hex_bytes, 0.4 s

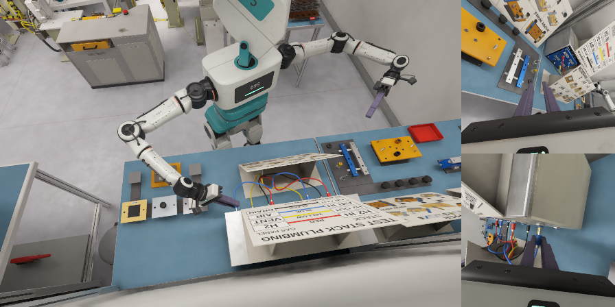R 10 926 228, 77 63 -10, -64 76 -10, 14. L 679 835 649, -40 61 -68, -52 -77 -37, 24. Base. Camera 1060, -1 89 46, 100 1 0

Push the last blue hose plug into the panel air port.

81580481E800800800FF2800800800800800800CFE800800800
